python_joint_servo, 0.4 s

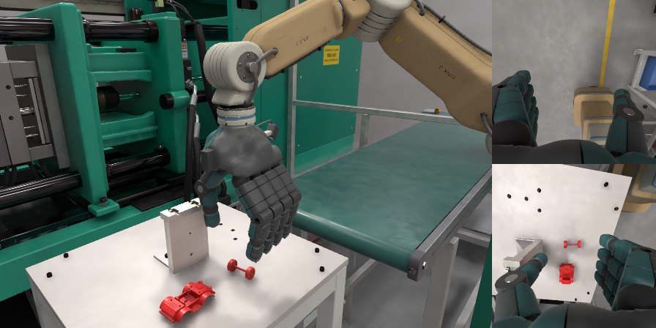R joints -21 135 88 -43 70 74, 431 -566 1055, -1 1 -100, -13 99 1, 101, tips 0 -68 181, 43 59 184, 14 59 184, -14 59 184, -43 59 184. L joints 53 16 66 18 -115 100, 653 241 853, 0 0 -100, 0 -100 0, 156, tips 0 97 180, 43 -93 183, 14 -93 183, -14 -93 183, -43 -93 183. Torso joints 451. Camera 804 -180 1347, -67 -67 -32, -70 71 -2
right.servo_j([-0.369, 2.354, 1.533, -0.747, 1.215, 1.299])
right.gripper.move(0.101)
right.move_thumb(0.000, -0.068, 0.181)
right.move_index(0.043, 0.059, 0.184)
right.move_middle(0.014, 0.059, 0.184)
right.move_ring(-0.014, 0.059, 0.184)
right.move_little(-0.043, 0.059, 0.184)
left.servo_j([0.928, 0.274, 1.155, 0.314, -2.013, 1.743])
left.gripper.move(0.156)
left.move_thumb(0.000, 0.097, 0.180)
left.move_index(0.043, -0.093, 0.183)
left.move_middle(0.014, -0.093, 0.183)
left.move_ring(-0.014, -0.093, 0.183)
left.move_little(-0.043, -0.093, 0.183)
torso.move(0.451)

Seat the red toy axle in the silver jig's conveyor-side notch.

right.servo_j([-0.457, 2.363, 1.571, -0.740, 1.093, 1.279])
right.gripper.move(0.085)
right.move_thumb(0.000, -0.062, 0.180)
right.move_index(0.043, 0.052, 0.184)
right.move_middle(0.014, 0.052, 0.184)
right.move_ring(-0.014, 0.052, 0.184)
right.move_little(-0.043, 0.052, 0.184)
